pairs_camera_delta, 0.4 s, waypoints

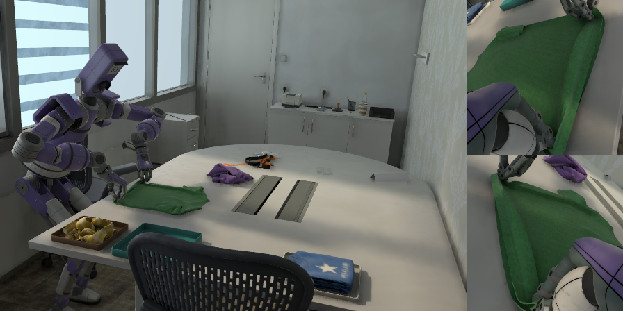R -529 196 2127, -8 97 24, 85 -6 52, 0, tips 13 42 124, 22 52 126, 2 50 125, -13 47 122. L -464 129 2380, -13 92 37, -51 -38 77, 0, tips 13 -58 119, 22 -52 126, 4 -41 121, -12 -47 121. Base. Camera 782, 6 -96 -26

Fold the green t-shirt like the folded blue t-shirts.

R: position x=-7 y=+3 z=-3 rotation rx=+0.0 ry=+0.0 rz=+0.1 grip=+1 thumb thumb_x=+7 thumb_y=+36 thumb_z=-21 index index_x=-3 index_y=-24 index_z=-13 middle middle_x=+2 middle_y=-9 middle_z=-6 ring ring_x=+0 ring_y=+3 ring_z=+0 | L: position x=+0 y=+0 z=+0 thumb thumb_x=+8 thumb_y=-28 thumb_z=-21 index index_x=-4 index_y=+27 index_z=-15 middle middle_x=+1 middle_y=+5 middle_z=-3 ring ring_x=+0 ring_y=+0 ring_z=+0
